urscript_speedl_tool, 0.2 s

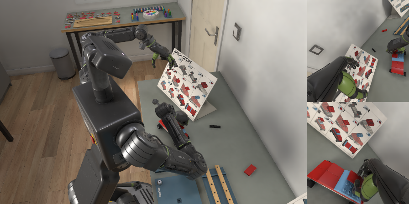R 91 974 862, 2 100 2, 83 -3 56, 5, tips 17 32 106, 18 61 107, 6 43 74, -10 40 66, -21 39 59. L 13 734 1091, 0 100 0, -99 0 15, 75, tips 15 -2 124, 24 -92 125, 6 -92 125, -10 -40 66, -21 -40 59. Base. Camera 1061, -3 68 74, 100 5 0

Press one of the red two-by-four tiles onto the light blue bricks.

speedl(in_tool([-0.010, -0.001, 0.005, 0.10, 0.03, 0.00]), a=5) # right
rq_move(243) # right
set_thumb([0.000, -0.009, 0.002]) # right
set_index([-0.001, 0.017, 0.004]) # right
set_middle([0.000, 0.001, 0.008]) # right
set_ring([0.000, 0.000, 0.000]) # right
set_little([0.000, 0.000, 0.000]) # right
speedl(in_tool([0.000, 0.000, 0.000, 0.00, 0.00, 0.00]), a=5) # left
rq_move(55) # left
set_thumb([0.000, 0.000, 0.000]) # left
set_index([0.000, 0.000, 0.000]) # left
set_middle([0.000, 0.000, 0.000]) # left
set_ring([0.000, 0.000, 0.000]) # left
set_little([0.000, 0.000, 0.000]) # left
set_base([0.000, 0.000, 0.00])
